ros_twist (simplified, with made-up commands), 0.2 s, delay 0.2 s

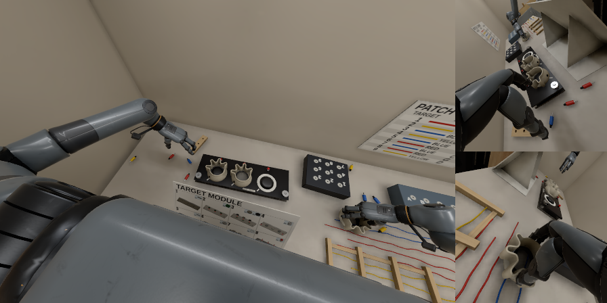R 385 -477 52, 0 0 -100, 10 99 0, 79, tips 16 -3 124, 28 96 127, 6 91 125, -13 40 60. L 423 340 178, 0 1 -100, -11 99 1, 96, tips 17 11 122, 29 -104 124, 6 -104 125, -13 -40 67. Base. Head 17 57. Camera 117 21 756, 52 16 -84, 29 -96 0

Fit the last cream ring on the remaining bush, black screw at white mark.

right_twist: {linear: {x: 0.000, y: -0.001, z: 0.017}, angular: {x: 0.00, y: 0.00, z: 0.00}}
right_gripper: {position: 0.064}
right_thumb: {thumb_x: 0.000, thumb_y: 0.000, thumb_z: 0.000}
right_index: {index_x: 0.000, index_y: 0.000, index_z: 0.000}
right_middle: {middle_x: 0.000, middle_y: 0.000, middle_z: 0.000}
right_ring: {ring_x: 0.000, ring_y: 0.005, ring_z: -0.002}
left_twist: {linear: {x: 0.000, y: 0.000, z: 0.000}, angular: {x: 0.00, y: 0.00, z: 0.00}}
left_gripper: {position: 0.096}
left_thumb: {thumb_x: 0.000, thumb_y: 0.000, thumb_z: 0.000}
left_index: {index_x: 0.000, index_y: 0.000, index_z: 0.000}
left_middle: {middle_x: 0.000, middle_y: 0.000, middle_z: 0.000}
left_ring: {ring_x: 0.000, ring_y: 0.000, ring_z: 0.000}
cmd_vel: {linear: {x: 0.000, y: 0.000}, angular: {z: 0.00}}
head: {pan: 0.00, tilt: 0.00}
